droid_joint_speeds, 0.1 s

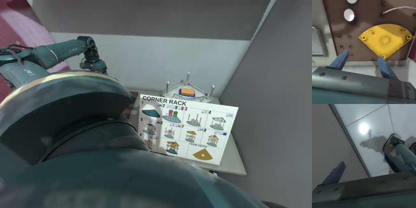R joints -14 24 -40 31 -129 9 -37, 32 -377 443, 1 -3 -100, -53 85 -3, 110. L joints 84 112 -90 72 -86 85 -11, 168 732 1011, 0 0 -100, -48 88 0, 80. Torso joints 457. Base. Head 52 46. Camera 79 63 1386, 43 55 -72, 78 -62 0

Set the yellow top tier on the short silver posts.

[0.01, 0.00, -0.03, -0.02, 0.06, -0.01, -0.03, 0.00, 0.01, -0.18, -0.44, -0.85, 0.27, -0.33, -0.32, 0.28, 0.000, 0.000, 0.000, 0.00, 0.00, 0.00]
